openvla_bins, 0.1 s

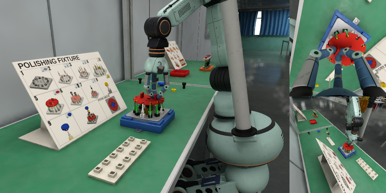R 41 -4 824, -2 96 28, -92 -13 37, 3, tips 0 -12 147, 4 6 144, -7 6 145. Base. Camera 347, 0 -96 -29

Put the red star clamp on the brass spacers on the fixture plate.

128 130 129 128 128 128 2 128 128 128 128 128 128 128 128 128 128 128 128
